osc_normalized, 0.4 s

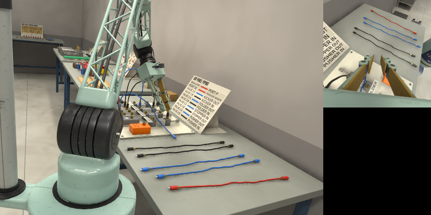R 658 -206 160, -41 -47 -78, -76 65 0, 30. Base. Camera -617 -176 534, 96 -1 -29, 3 -99 13

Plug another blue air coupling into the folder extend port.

[-0.076, -0.299, -0.406, 0.064, -0.028, -0.251, 0.66, 0.000, 0.000, 0.000]
